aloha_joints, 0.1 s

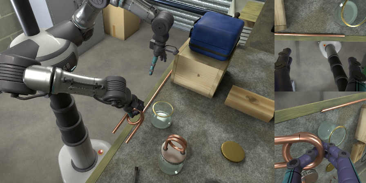R joints 124 7 44 74 -22 -43 -55, 423 18 139, 16 47 -87, 2 88 48, 0, tips 0 -6 95, 8 4 97, -8 4 97. L joints 147 -3 -10 81 9 -67 80, 384 210 184, 0 0 -100, 0 -100 0, 83, tips 0 50 96, 8 -49 97, -8 -49 97. Torso joints 421. Camera 630 -330 652, -36 59 -72, 84 55 2
[2.559, -0.058, -0.179, 1.410, 0.159, -1.168, 1.389, 1.00, 0.000, 0.050, 0.096, 0.008, -0.049, 0.097, -0.008, -0.049, 0.097, 2.167, 0.121, 0.772, 1.294, -0.385, -0.751, -0.966, 0.00, 0.000, -0.006, 0.095, 0.008, 0.004, 0.097, -0.008, 0.004, 0.097, 0.421]

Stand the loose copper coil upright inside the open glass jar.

[2.559, -0.058, -0.179, 1.410, 0.159, -1.168, 1.389, 1.00, 0.000, 0.050, 0.096, 0.008, -0.049, 0.097, -0.008, -0.049, 0.097, 2.140, 0.167, 0.845, 1.295, -0.347, -0.677, -0.994, 0.00, 0.000, 0.020, 0.075, 0.008, -0.021, 0.079, -0.008, -0.021, 0.078, 0.421]
